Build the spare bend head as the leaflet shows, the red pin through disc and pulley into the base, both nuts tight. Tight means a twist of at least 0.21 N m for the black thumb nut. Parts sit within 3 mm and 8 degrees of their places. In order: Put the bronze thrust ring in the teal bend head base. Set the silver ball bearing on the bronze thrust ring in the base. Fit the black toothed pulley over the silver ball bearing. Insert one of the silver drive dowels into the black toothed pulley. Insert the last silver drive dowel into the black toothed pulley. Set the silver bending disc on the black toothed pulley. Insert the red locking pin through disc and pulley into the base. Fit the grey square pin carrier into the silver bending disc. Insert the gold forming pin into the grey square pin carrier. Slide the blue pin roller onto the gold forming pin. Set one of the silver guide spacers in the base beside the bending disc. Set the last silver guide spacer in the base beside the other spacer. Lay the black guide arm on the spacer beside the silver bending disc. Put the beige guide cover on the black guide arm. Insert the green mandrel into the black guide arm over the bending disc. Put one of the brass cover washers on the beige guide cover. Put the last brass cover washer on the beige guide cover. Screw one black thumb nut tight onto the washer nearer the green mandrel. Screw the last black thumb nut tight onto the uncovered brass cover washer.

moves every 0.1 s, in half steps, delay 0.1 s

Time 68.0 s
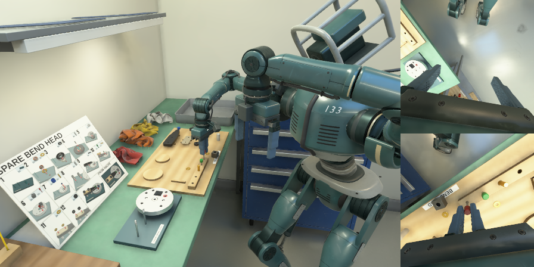C526 R497652512500600500441500419013e535590576 L529589402501600500550499414110e590545360

hold
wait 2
R500468500
R497436497
R491416484
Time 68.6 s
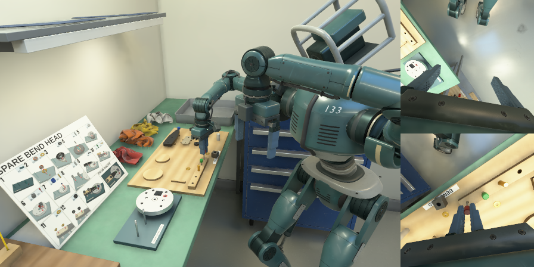C526 R497650512501600500441500419013e535590576 L529589402501600500550499414110e590545360

R481420466
R466446438501502499500
R454476417501504499500e413490434 Le500500500
R450498407e413488423
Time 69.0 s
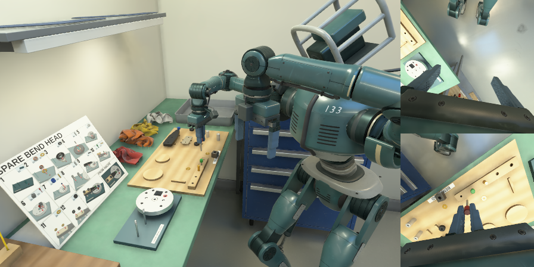C526 R493634505500600500441500420013e527589571 L529589402501600500550499414110e590545360

R449502405500504503500e423486419
R450506404499504501500
R448506404499504501500
R448506404
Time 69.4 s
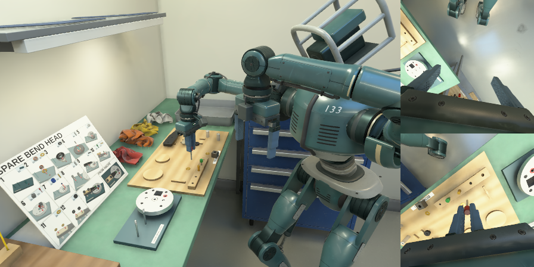C526 R482634485501600500438501421013e510587554 L529589402501600499550499414110e590545360

R448504404499504501500
R450504404499504501500
R450506404499504501500
R448506404
